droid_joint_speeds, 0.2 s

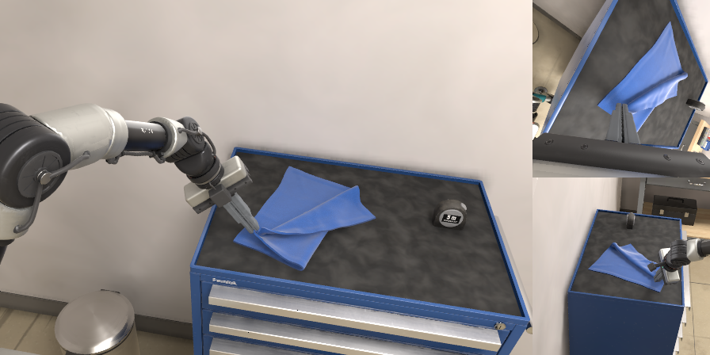R joints -47 25 23 99 -47 44 -15, 369 494 1005, 49 19 -85, 79 31 53, 1. Torso joints 143. Camera 473 -273 1721, -8 79 -60, 99 15 6

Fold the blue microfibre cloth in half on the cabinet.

[-0.03, 0.02, -0.03, 0.05, -0.06, -0.05, 0.09, 1.00, 0.000]
